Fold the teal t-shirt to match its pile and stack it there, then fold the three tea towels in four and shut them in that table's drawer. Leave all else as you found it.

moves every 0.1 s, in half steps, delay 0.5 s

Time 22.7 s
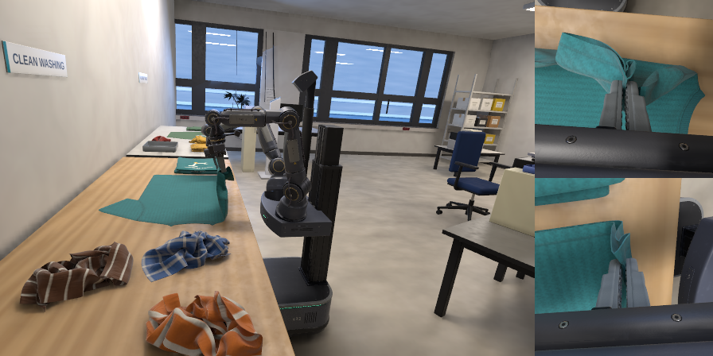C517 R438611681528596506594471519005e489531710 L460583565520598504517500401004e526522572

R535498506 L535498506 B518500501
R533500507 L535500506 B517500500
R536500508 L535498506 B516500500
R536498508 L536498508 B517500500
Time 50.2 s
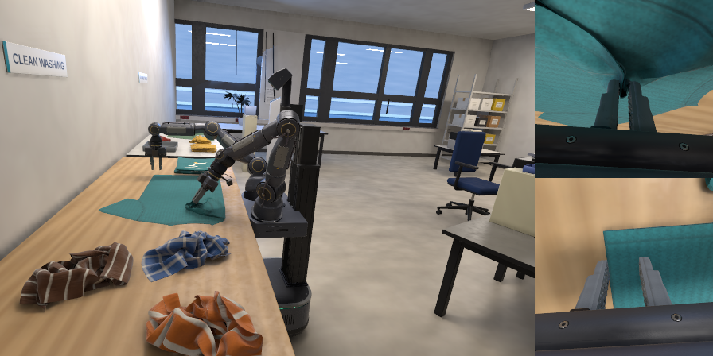C517 R350615667500600500598500520031e425555688 L430616553448582477540500408010e525525549

hold
L503498501501500502490
hold
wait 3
L499496498500502496500
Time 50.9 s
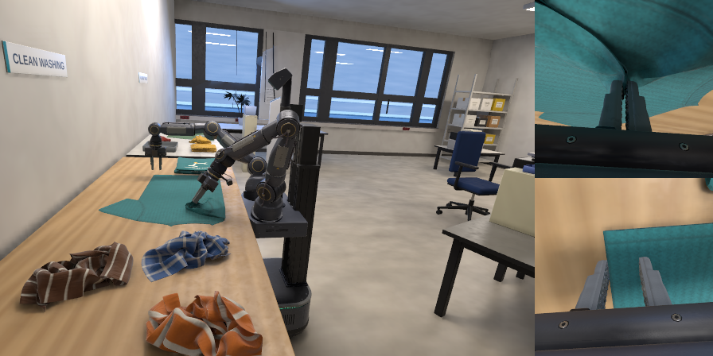C517 R350615667500600500598500520031e425555688 L430616553448582477540500408004e524525549

L496492498501504490500
L494486499505508482500
L493480500508510476500
L488476500509514473500
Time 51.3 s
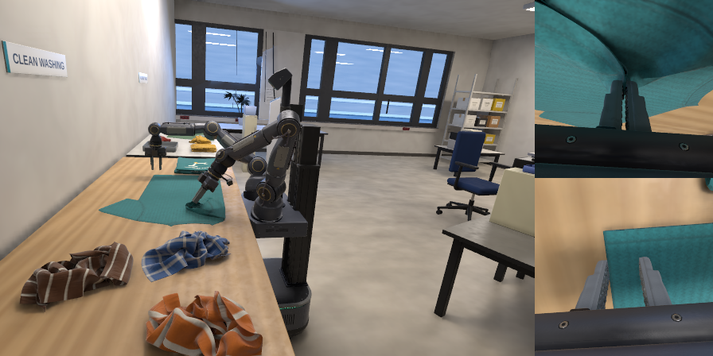C517 R350615667500600500598500520031e425555688 L430616553447582477540500408004e525526549

L488480500511514472500
L487484499509514470500
L487488499509514470500
L485492498508514471500e430490540
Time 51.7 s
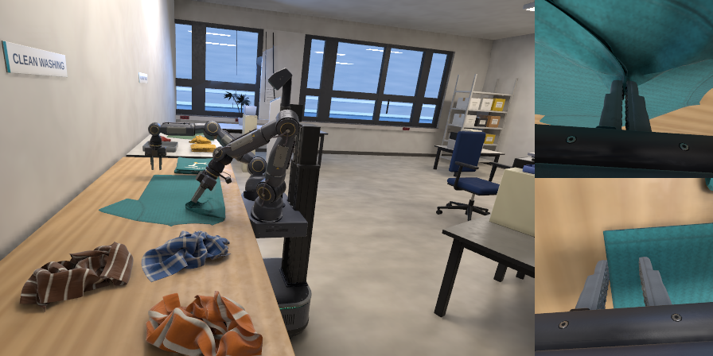C517 R350615667500600500598500520031e425555688 L429615552453586480537499407004e524525550

L483496496507514470500
L483500499505514471500
L483504499504514469500
L483506499502514470500
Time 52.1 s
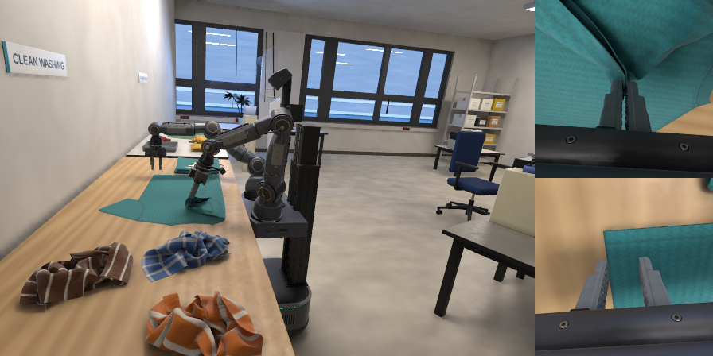C517 R350615667500600500598500520031e425555688 L427611552470595490528499404004e516523554

L482506497503514472500
L482506497503514472500
L480506498504514469500
L480510498502514470500
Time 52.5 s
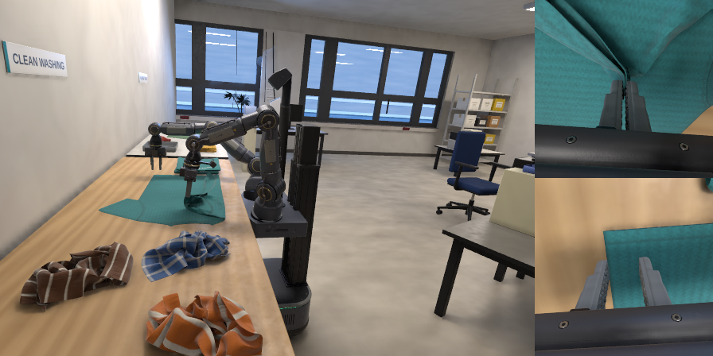C517 R350615667500600500598500520031e425555688 L423610552490599497519499402004e501522562

L482512497501514471500
L483514499500514469500
L482518497500516469500
L482522497498516471500
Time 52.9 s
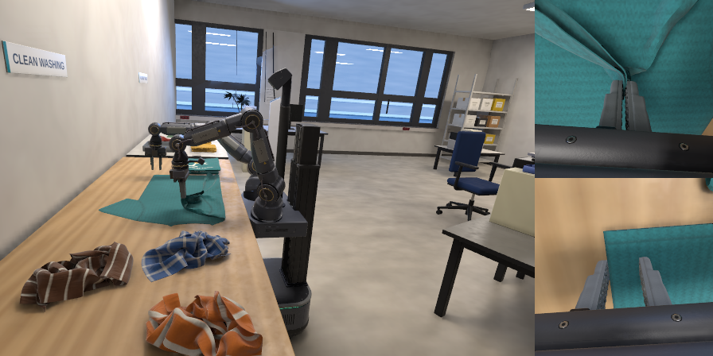C517 R350615667500600500598500520031e425555688 L419611551511599500508499400004e484525566

L482522497496514472500
L483520499496512474500
L487516499498510482500
L496508500501506490500
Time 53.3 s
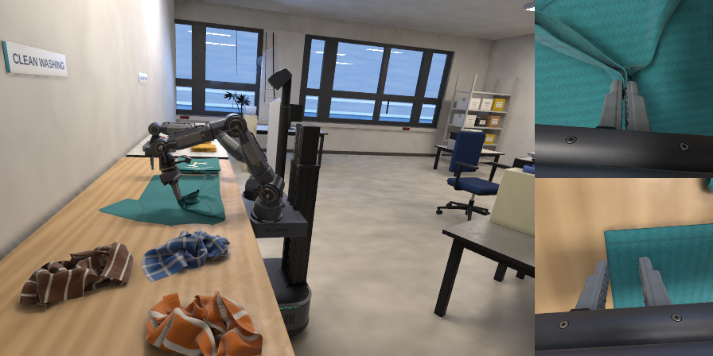C517 R350615667500600500598500520031e426555688 L414614551533594499498499400003e468533569

hold
hold
L502498499500502500500
hold
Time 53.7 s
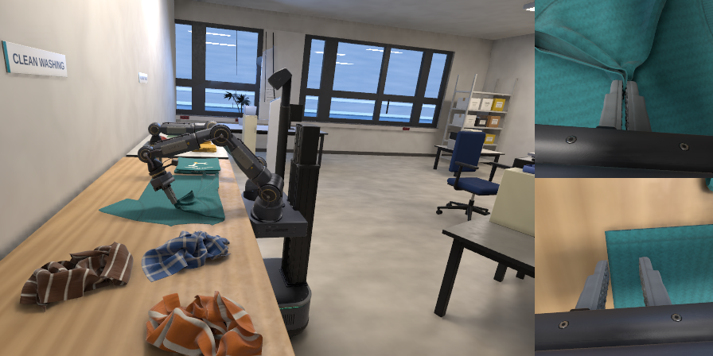C517 R350615667500600500598500520031e426555688 L410618551551586493488499401003e453545572

L500500500
hold
hold
hold
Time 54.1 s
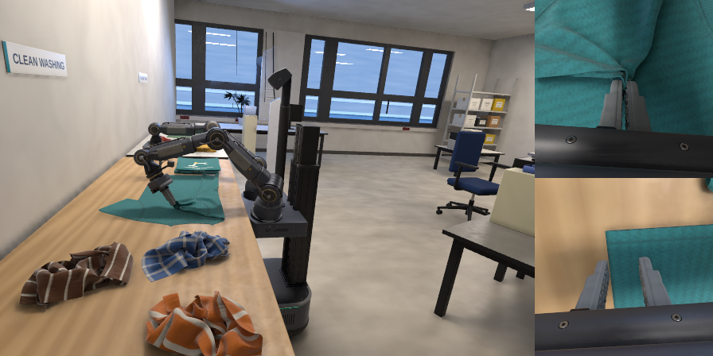C517 R350615667500600500598500520031e426555688 L409619551555583492485500401003e451548572

L504500502500500500514
L505500504500500500531
L505502504
L502498503
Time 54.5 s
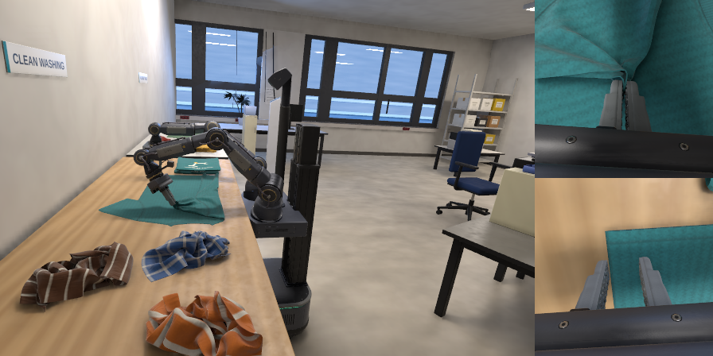C517 R350615667500600500598500520031e426555688 L409619551555583492485500401003e450548572

L494482502
L481466500
L468458499502500506500
L458456498503502512500
L456464495503502519500
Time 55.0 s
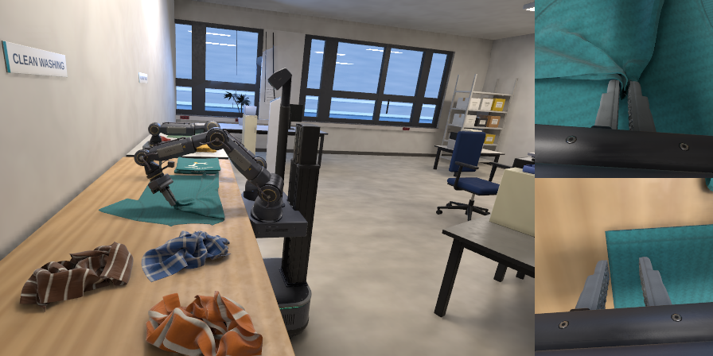C517 R350615667500600500598500520031e426555688 L410620551555583492485500401016e451548572

L457474492506504527500
L459480488506504532500
L461480487506506532500
L459484488506506532500
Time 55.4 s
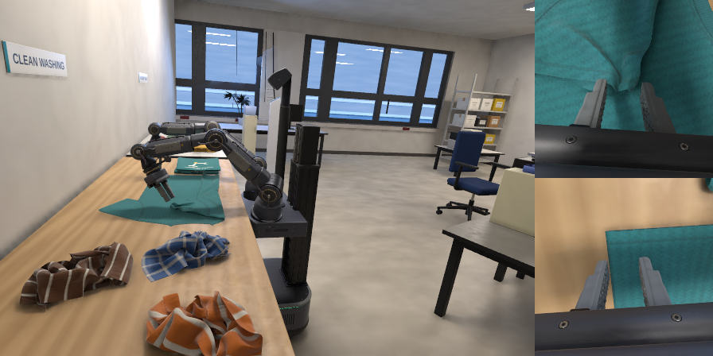C517 R350615667500600500598500520031e426555688 L404613551553584492485500401034e449549572

L459486488508504531500
L456488487508504531500
L456490487506504532500
L453492490506504532500
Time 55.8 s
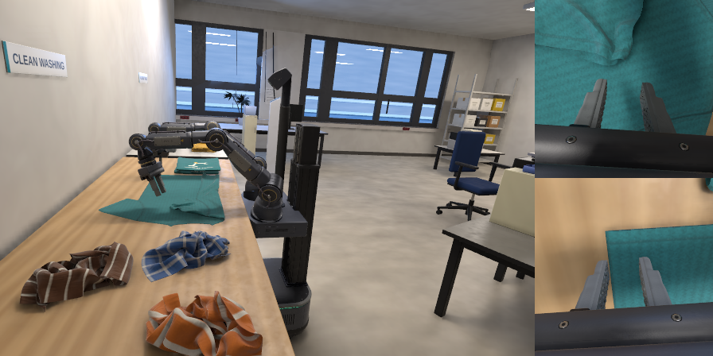C517 R350615667500600500598500520031e426555688 L395608549536593494482501402034e450549570

L451492491506506532500
L448494488506506532500
L448498488508504531500
L443502489509504532500
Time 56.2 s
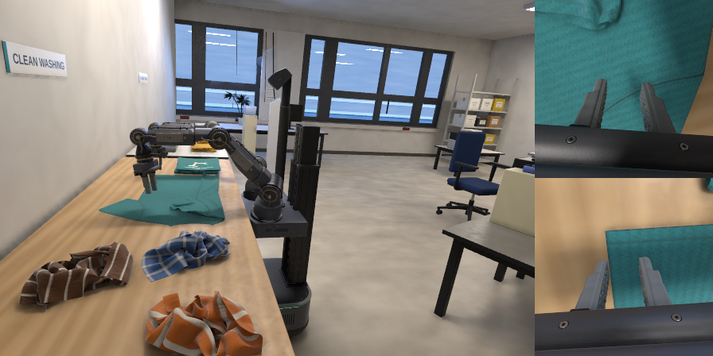C517 R350615667500600500598500520031e426555688 L386605547515599498478501402034e454546567

L443504489509504532500e496508486
L440508491510506531500
L437512490510506531500
L436516489509504530500
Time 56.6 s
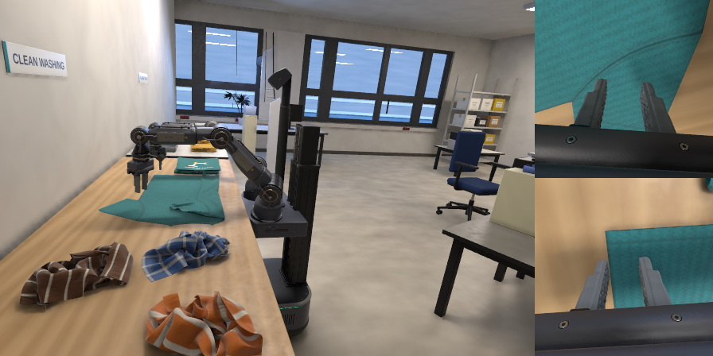C517 R350615667500600500598500520031e426555688 L375604544493600502474500403034e456544563

L436516489508504531500
L450512492506504525500
L467508493505502518500
L483502496
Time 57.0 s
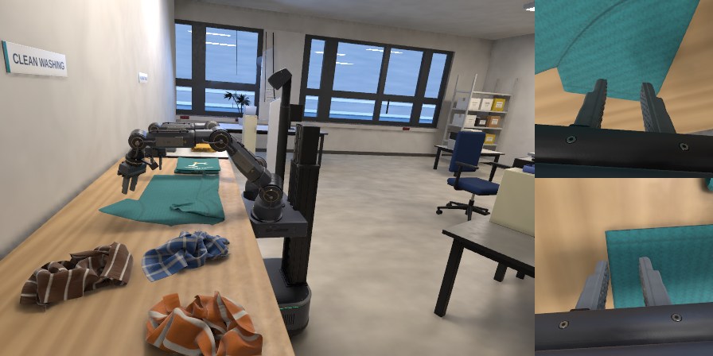C517 R350615667500600500598500520031e426555688 L361606542469594510471501404034e455547558

hold
hold
hold
R501508502 L491512501500502500500
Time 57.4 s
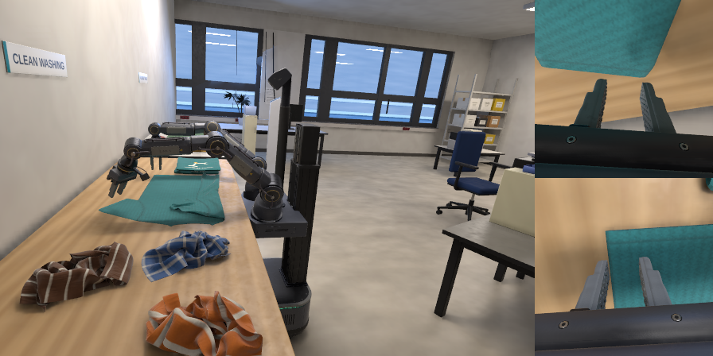C517 R350615667500600500598500520031e426555688 L350609540454587515468500405034e452552554

R503518505 L479526504499502498500
R502530506 L464546506500502496500
R503532508 L458550508500502496500
R502528506 L464546506
R503520505 L476532503499502498500
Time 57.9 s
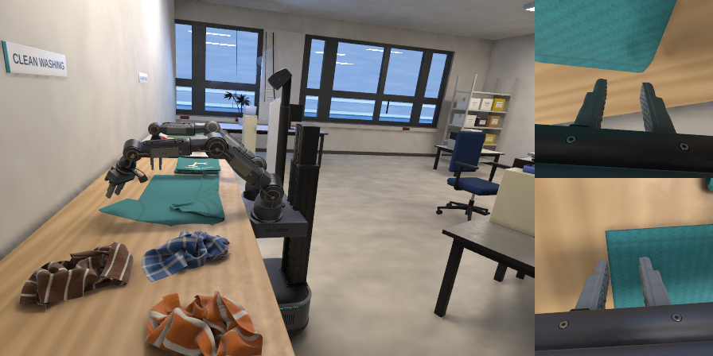C517 R350615667500600500598500520031e426555688 L349609540453587516468500405034e452552554

R504514502 L489518502
R501514502 L498516501
R501514502 L503512501
R503512501 L504510500
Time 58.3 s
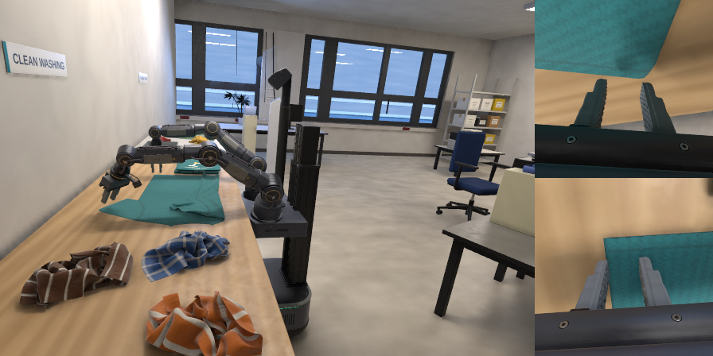C517 R350620668500600500598499520031e425556689 L342617541455588516467500406034e444564554

R503506501500500500497
hold
R502506499500500500490 L503504501
R503506501500500500497
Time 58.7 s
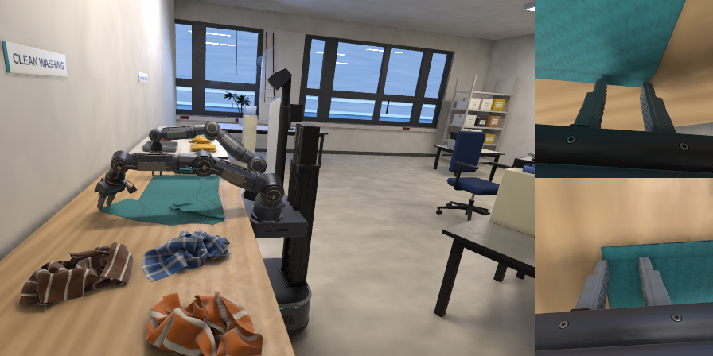C517 R350625668500600500598500520031e425556690 L339623541456588516466500406034e440572555

hold
R500506500500500500509
hold
hold
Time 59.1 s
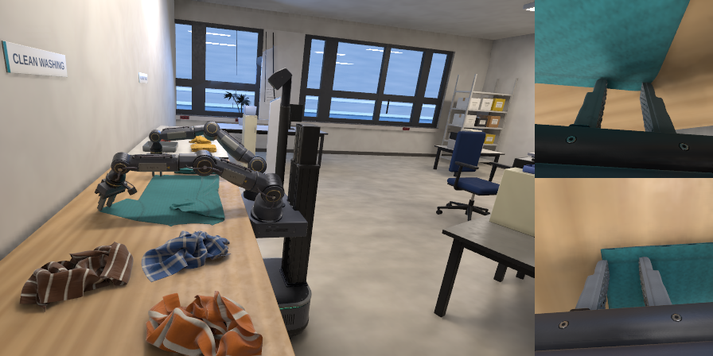C517 R350625668500600500598500520031e425557690 L339624541456588516466500406035e440572555

hold
hold
R504506502499500503496 L504504502500500500495
R507506503499500503492 L505504504500500500490
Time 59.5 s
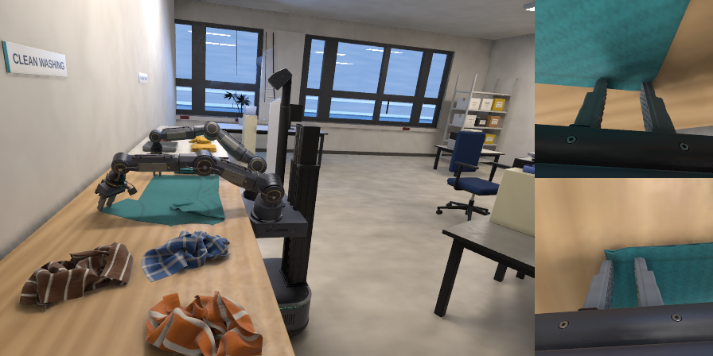C517 R350625668501600500598499520025e425557690 L339624541456588516466500406034e440572555

R509506504500500500500 L506502506
R508506502501500497490 L505502508499500498490
R507506503 L504502507499500498496
R507506503500500500494 L504502507500500500494
R508506502 L504502507500500500500
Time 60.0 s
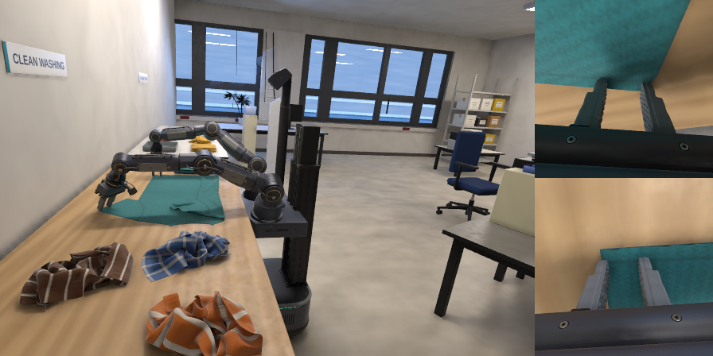C517 R350625668499600500598501520030e425556690 L339624541455588516466500406034e440572555

R508508502500500500496 L504502507500500500496
L504502507
R507508503500500500497 L504502507499500498496
R508508502 L505502508
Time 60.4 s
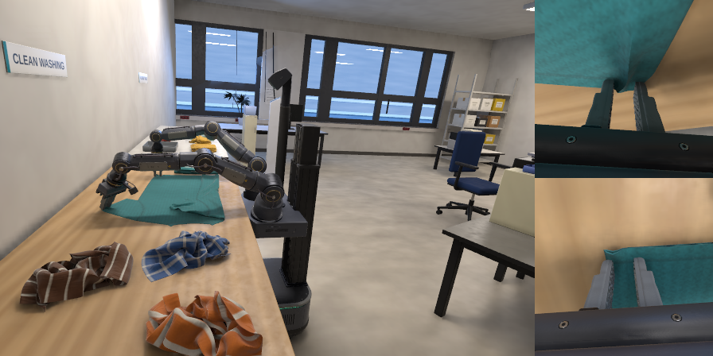C517 R351625669500600500598500520015e425556691 L339624542456588516466500406017e441570555

R508508502500498500497 L505504508500500500497
R508508502 L504504507
R508508502 L503504505500500500503
hold
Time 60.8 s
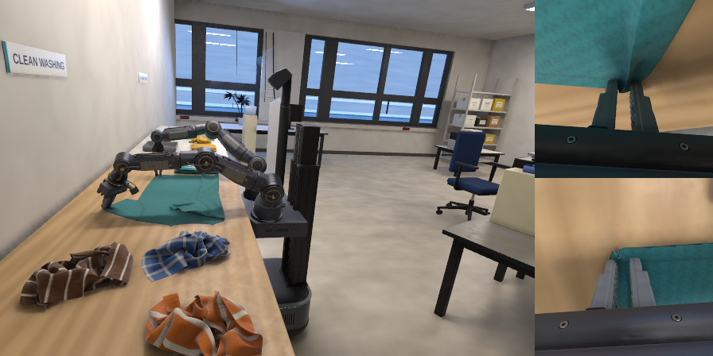C517 R352625669500600500598500519009e426555691 L340624543455588516466500406008e441568555

L502504503499500498495
hold
hold
L504504502502500499500
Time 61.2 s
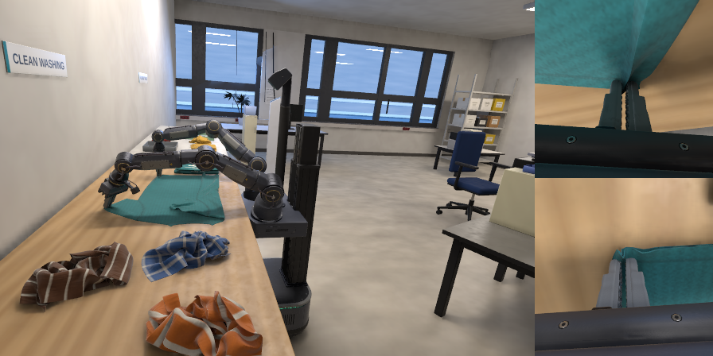C517 R353625669499600500598501520004e427554692 L340624544455588516466500406004e442567556

hold
hold
hold
hold
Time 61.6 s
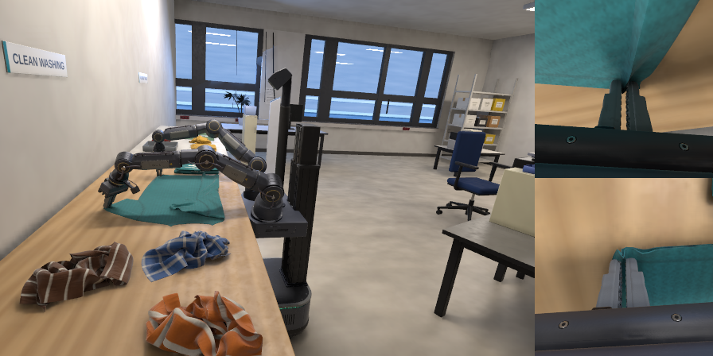C517 R353625669499600500598501520004e427553692 L340624544455588515467499406005e442567556

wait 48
R507500503500500500500 L506490501501498502500
R508492502499500503500 L511474502501496502500
R509482504498500508500 L517452504500492504500
R509474504498500511500 L522442505502490506500
R511470502498500511500 L527440504503488508500
R512472500498500508500 L530444507502488506500
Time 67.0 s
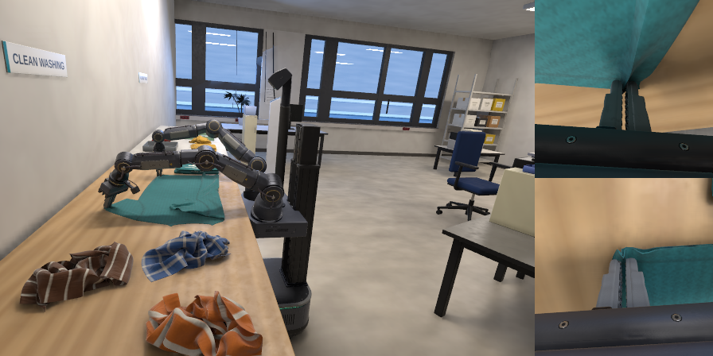C517 R353625669499600500598501520004e427553692 L340624544455588516467500406003e442567556

R510474501498500508500 L533446507502488506500
R510476501498500508500 L536448508500488504500
R511476502498500508500 L541450505500488504500
R511478502498500508500 L545450507502488506500
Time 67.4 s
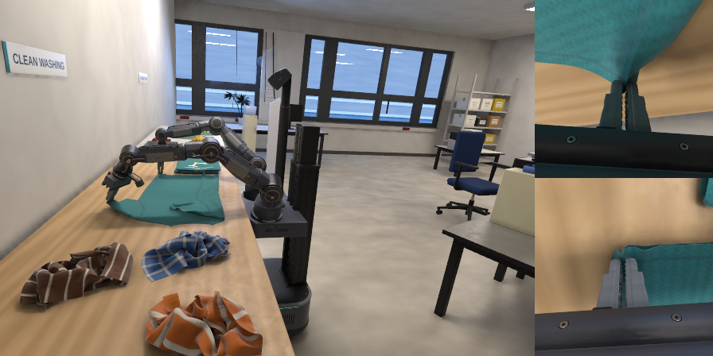C517 R355621670493600498598507520004e433548695 L344613545451586514473500404003e449555557

R511478502499500510500 L546452506502488506500
R511480502499500510500 L548452505502488506500
R514480503498500508500 L546456506500488504500
R515482505498500508500 L545458507500488504500
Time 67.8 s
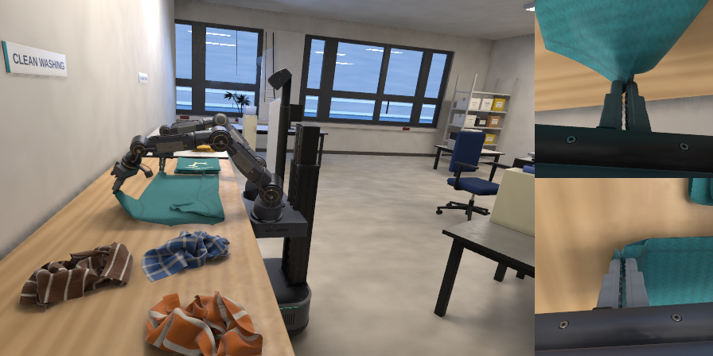C517 R356616670488599497597513520004e436545697 L350604547447584510481500402003e456546559

R517482504498500508500 L546460509499488506500
R517484501498500511500 L546462506500488507500
R520484502498500511500 L552462507500488507500
R523484502499500510500 L555464508500488504500
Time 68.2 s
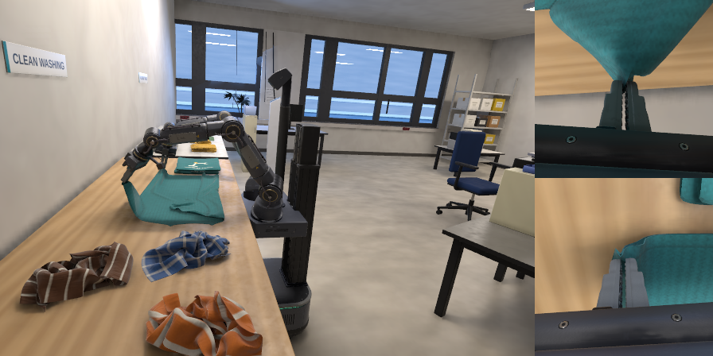C517 R358612670481598496596519520004e441540699 L359594548442581506489500401003e468535561

R524486504498500508500 L553466509500488504500e558476513
R524488504496500509500 L553470509500488504500
R525488505498500511500 L557470511499488506500
R527488504499500510500 L555474508499488506500
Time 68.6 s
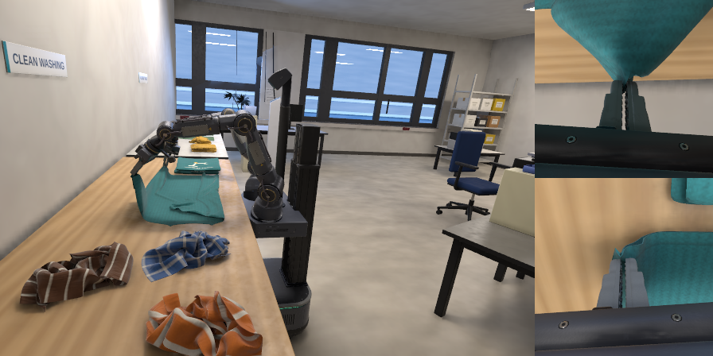C517 R361609671474597495595526520004e447536701 L369586549438579501498500400003e480528563

R522490505500500507500 L544478505500490504500
R515494505 L528486503
R508498502499500503500 L515494502500498500500
hold
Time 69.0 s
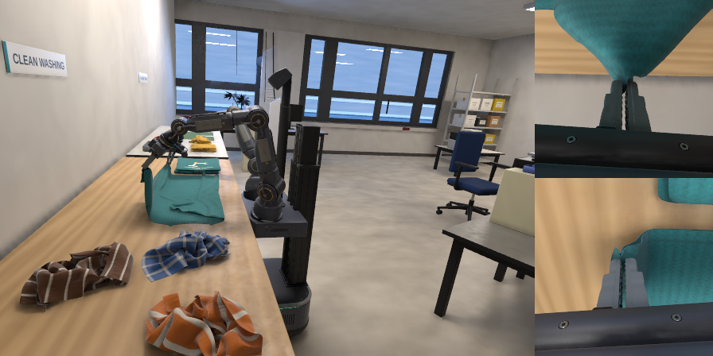C517 R367606672467594493592534519003e457531704 L381579552435576495508500400003e496522564

R503498501
hold
L503498501501498502500
hold
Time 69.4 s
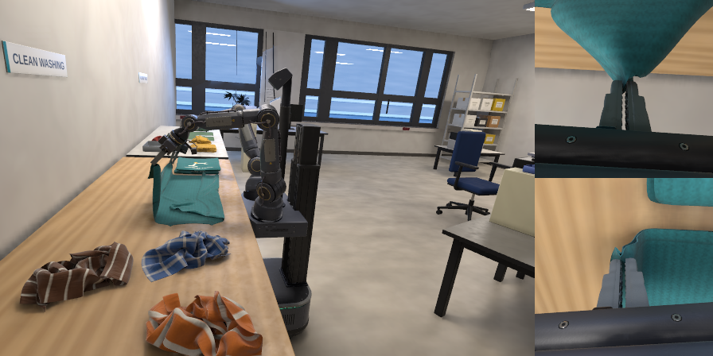C517 R370605673464593493591537519003e461530705 L387576553434575492512500401003e504521563

hold
hold
R507498500499500503500 L514498503498498501500
R514498503499500506500 L529498505498494504500
R520498506498500508500 L545498507499488506500
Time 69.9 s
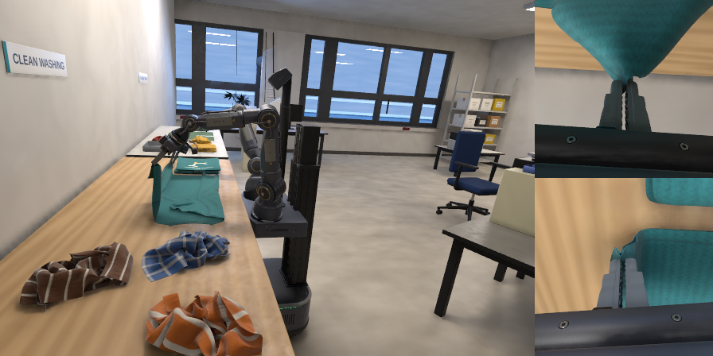C517 R370605673463593493591537519003e462529705 L388576553434574492513500401003e504521563

R523498507499500510500 L553500509499486506500
R525500505499500510500 L553500509499486506500
R525500505498500511500 L552502507500486507500
R523502507496502509500 L549506507499486506500
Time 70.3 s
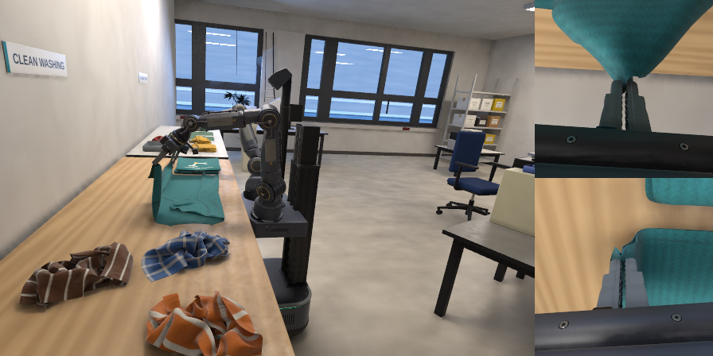C517 R371605673462592492590539519003e464529705 L390576553433573490515500401003e507521562

R522504505498502508500 L548510508499486506500
R519506504499500506500 L546518506497488507500
R519506504499498506500 L546526506497488507500
R519508504498500508500 L546534506499488506500
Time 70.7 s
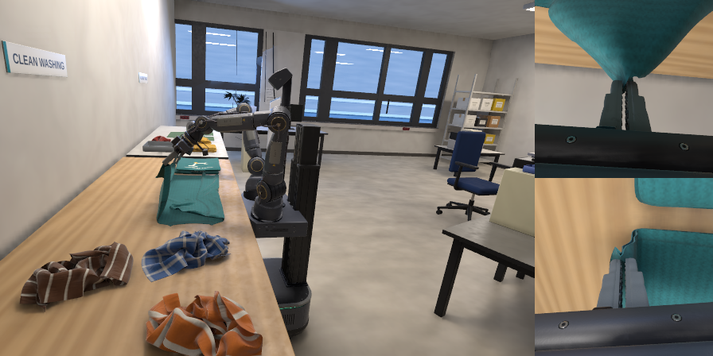C517 R375605674456589491587545518003e469527706 L399576555431571483523500403003e515522557

R518510503498500508500 L544538505499488506500
R513508501499500506500 L534532505499490503500
R508506502 L522522505499494503500
L513512501
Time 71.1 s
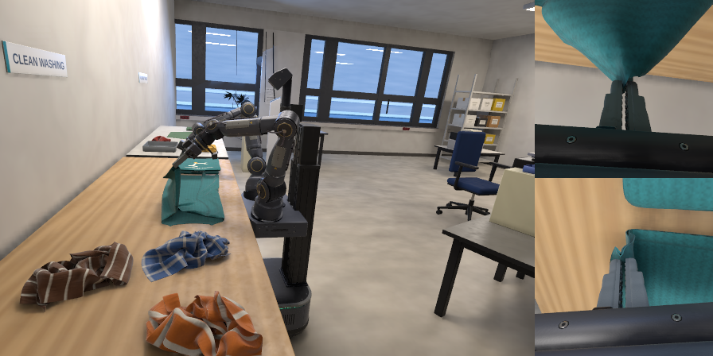C517 R379606675451587490585550517003e475526707 L409579556430567476532500405003e523526548

R504500502
hold
hold
hold
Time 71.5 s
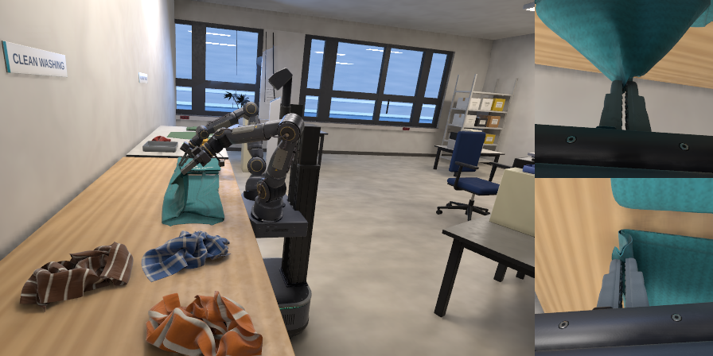C517 R382608675447584489583554517003e479525707 L416586557430565470539500408003e527528544

R502498499
L502498499500498500500 B500499500
R502498496 L502498496 B500498500
R501498494 L502498496 B500497500
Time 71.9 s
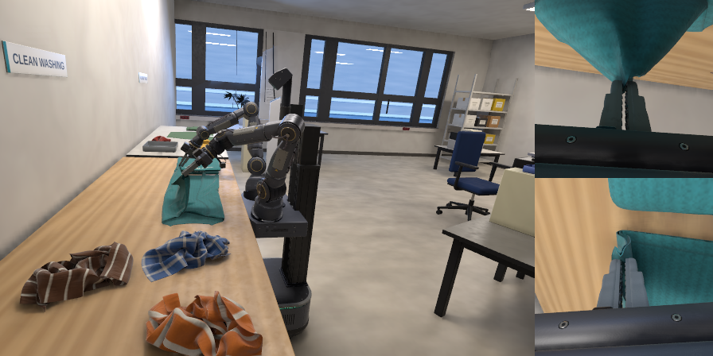C517 R382608676447584489583554517003e479525707 L417587557429564470539500408003e527529543

R503498493 L503500493 B500497500
R502498492 L502500492 B499496500
R504498491 L504498491 B499495500
R504498488 L504498491 B499494500
R502498489 L502498489 B500494500
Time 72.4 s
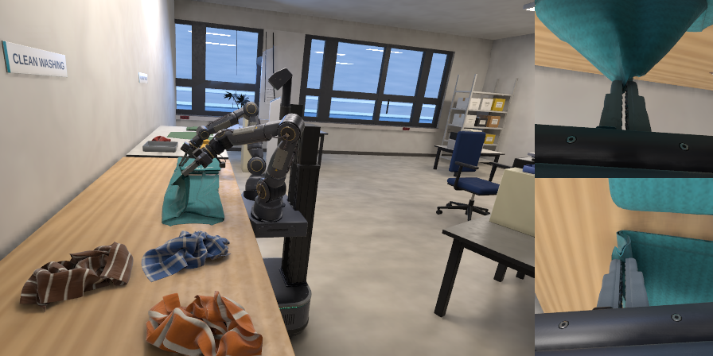C517 R382608676447584489583554517003e479525708 L417587557430564470540500408003e527528544

R502500485 L503498486 B500493500
R502500485 L504498483 B499492500
R504498483 L504498483e506510487 B499491500
R505498482 L504498481 B499491500
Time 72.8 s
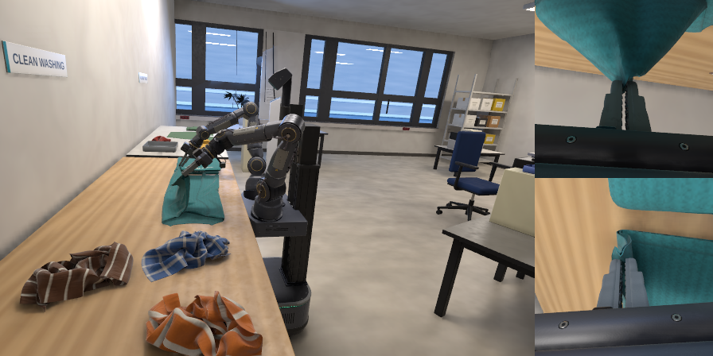C517 R382608676447584489583554517003e478525709 L417587557430564470540500408003e528529545

R503498479 L503498482 B499490500
R503500479 L503500479 B499490500
R503498479 L505498478 B499489500
R505500478 L504498476 B499488500
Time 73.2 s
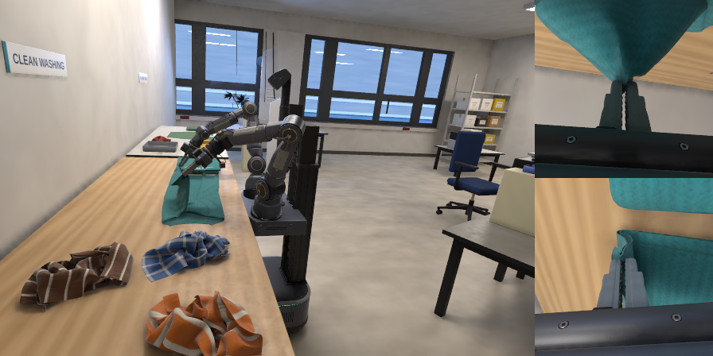C517 R382609675447584489583554517003e477525712 L417587557430564470540500408003e529530546

R504498476 L504498476 B498487501
R504498476 L504498473 B498487501
R504498473 L504498473 B498487500
R505498471 L503498472 B499486500
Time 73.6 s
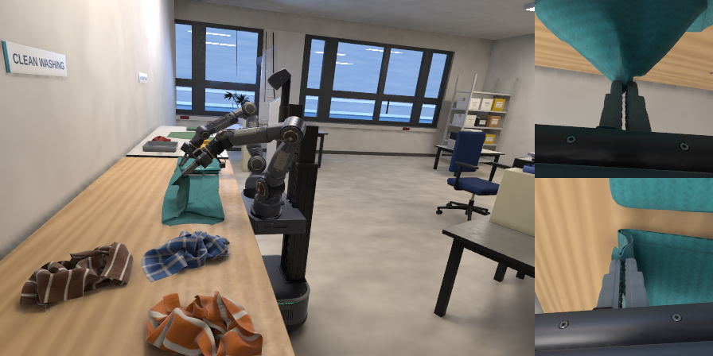C517 R382608675447584489583554517003e475525715 L417587557430564470540500408003e530531548

R505500471 L503498472 B499485500
R503498472 L505498471 B499485500
R504498469 L507498470 B498484500
R504498469 L505498471 B498484500
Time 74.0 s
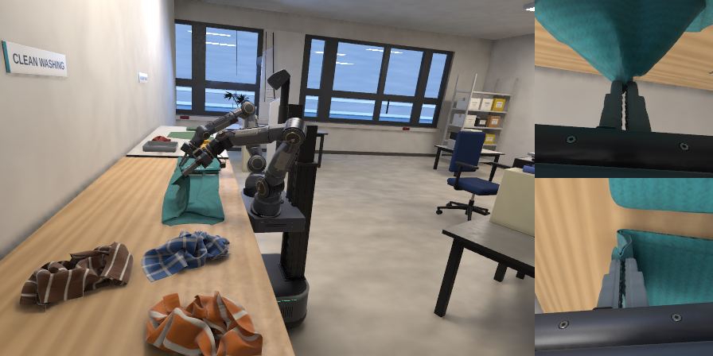C517 R382608675447584489583554517003e473525719 L418587557430564469540500408003e532533552

R506498468 L506500468 B498484500
R504498469 L503498467e509510487 B498484500
R505500466 L503498465 B498483501
R505500466 L505498466 B498482501
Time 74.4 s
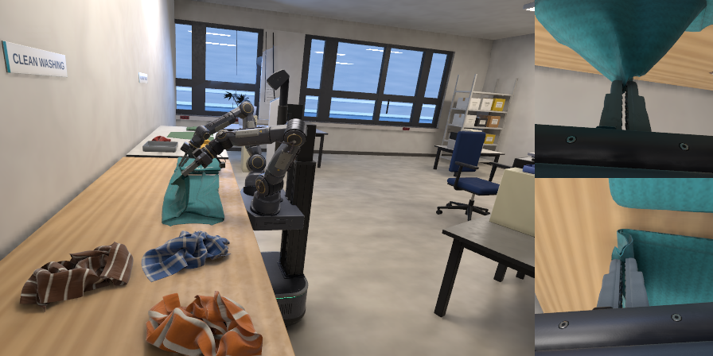C517 R382608675447584489583554517003e470526724 L417587557430564470540500408003e533534556

R505498466 L505498466 B498482500
R505498466 L506498465 B498482500
R506498465499500503500 L505498466 B499483500
R505500463e481504489 L505498463 B499482500
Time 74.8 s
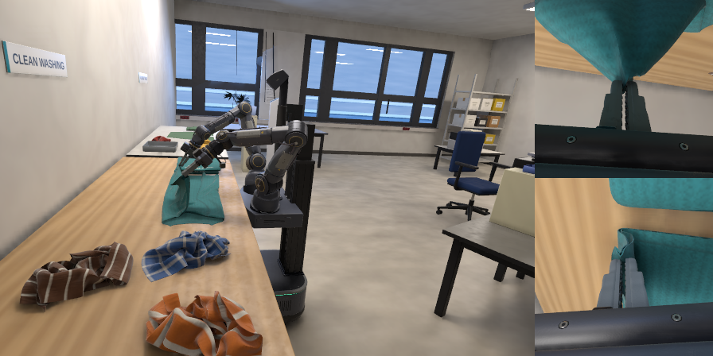C517 R382608675447584489583554517003e467526728 L417587557430564470540500408003e535536561

R505500463 L503496465 B498482500
R505498466 L506498465 B498482500
R506496465 L508498464e506516484 B498481500
R503498465 L505498463e505516482 B498481500
